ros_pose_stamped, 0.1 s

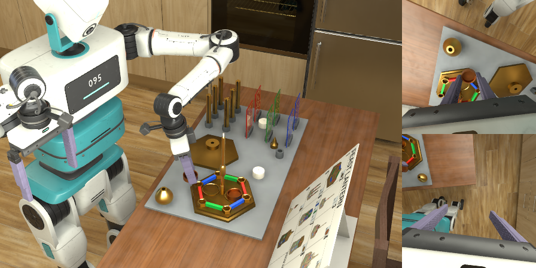R 274 -291 1167, 0 0 -100, 0 -100 0, 128. L 392 101 952, 16 16 -97, -68 73 1, 44. Base. Camera 1096 -835 1997, -46 65 -61, 82 57 -1
right_pose: {position: {x: 0.2743, y: -0.2908, z: 1.1672}, orientation: {x: -1.000, y: 0.000, z: 0.000, w: 0.000}}
right_gripper: {position: 0.1280}
left_pose: {position: {x: 0.3919, y: 0.1012, z: 0.9517}, orientation: {x: -0.362, y: 0.926, z: 0.044, w: 0.104}}
left_gripper: {position: 0.0439}
base: {forward: 0.0000, left: 0.0000, turn_left: 0.000}

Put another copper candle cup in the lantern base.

right_pose: {position: {x: 0.2741, y: -0.2909, z: 1.1671}, orientation: {x: -1.000, y: 0.000, z: 0.000, w: 0.000}}
left_pose: {position: {x: 0.4038, y: 0.1040, z: 0.9513}, orientation: {x: -0.293, y: 0.950, z: 0.033, w: 0.107}}
left_gripper: {position: 0.0401}
base: {forward: 0.0002, left: 0.0000, turn_left: 0.000}
